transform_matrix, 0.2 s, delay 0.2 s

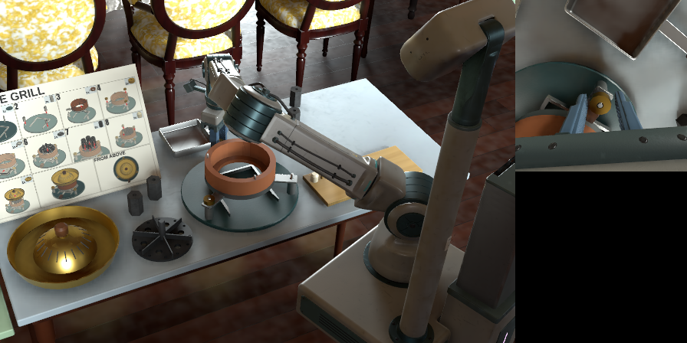R 648 2 70, -1 0 -100, 34 -94 -1, 36. Base. Camera -508 1067 1259, 53 -56 -63, -71 -71 3
matrix: 0.939 0.343 -0.005 0.648 0.343 -0.939 0.004 0.002 -0.004 -0.005 -1.000 0.070; gripper: 0.036
base: 0.000 0.000 0.000

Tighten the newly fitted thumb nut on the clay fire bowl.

matrix: 0.460 0.888 -0.006 0.648 0.888 -0.460 -0.001 0.002 -0.004 -0.004 -1.000 0.072
